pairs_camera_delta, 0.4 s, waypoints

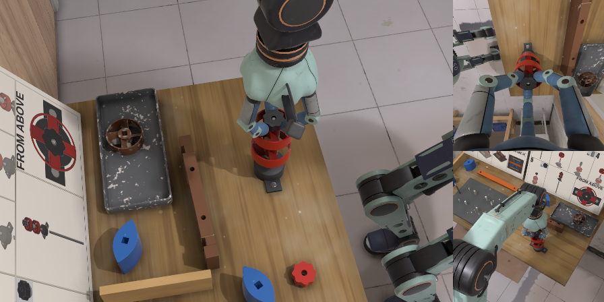R 64 -42 820, 1 51 86, -93 -32 20, 21, tips 0 -18 145, 15 10 146, -18 9 146. Base. Camera 1684, -1 -51 -86

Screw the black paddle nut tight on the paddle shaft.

position x=+0 y=-1 z=+0 rotation rx=+0.0 ry=+0.8 rz=+1.3 grip=+8 thumb thumb_x=+0 thumb_y=+30 thumb_z=-20 index index_x=-41 index_y=-16 index_z=-35 middle middle_x=+40 middle_y=-26 middle_z=-37 | base forward=+0 left=+0 turn_left=+0.0
